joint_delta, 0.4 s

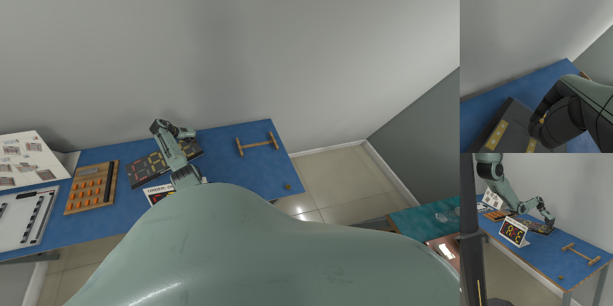R joints -18 37 54 -37 -91 91, 722 77 47, 1 0 -100, 29 -96 0, 0, tips 19 49 146, 23 64 147, 8 54 76, -13 51 67. Torso joints 698. Base. Camera 95 -17 863, 50 -14 -86, -26 -96 0

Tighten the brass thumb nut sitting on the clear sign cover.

R500515475502491531500t501504499i500498499m500499501r500500500 B500500500
